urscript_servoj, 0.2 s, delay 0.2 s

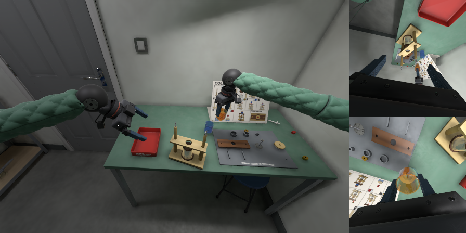R joints 72 61 -73 111 82 -94 25, 720 -353 212, 0 0 -100, -39 92 0, 53. L joints 74 57 -72 136 90 -58 -19, 559 69 303, 9 -65 -75, 99 -3 15, 109. Torso joints 678. Base. Camera 147 -11 688, 76 -9 -64, -12 -99 0
servoj([1.2627, 1.0686, -1.2664, 1.9399, 1.4368, -1.6456, 0.4396]) # right
rq_move(133) # right
servoj([1.2835, 0.9989, -1.2573, 2.3713, 1.5732, -1.0099, -0.3276]) # left
rq_move(2) # left
set_torso([0.678])
set_base([0.000, 0.000, 0.0000])

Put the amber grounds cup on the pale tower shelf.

servoj([1.2569, 1.0125, -1.2555, 2.0698, 1.4467, -1.6810, 0.5893]) # right
rq_move(144) # right
set_base([0.000, 0.000, 0.0002])
